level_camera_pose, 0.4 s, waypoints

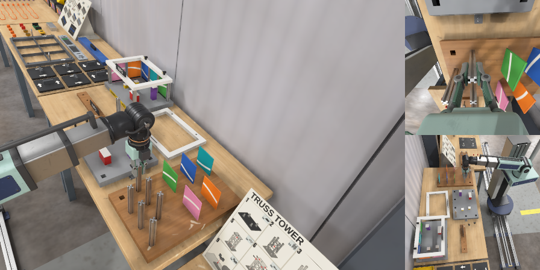R -116 701 656, 0 100 0, 78 0 62, 15. Base. Camera 805, 9 61 78, 99 -15 0
R471675414500600500578500562015 B500500500

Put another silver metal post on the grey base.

R471667414500600500578500562008
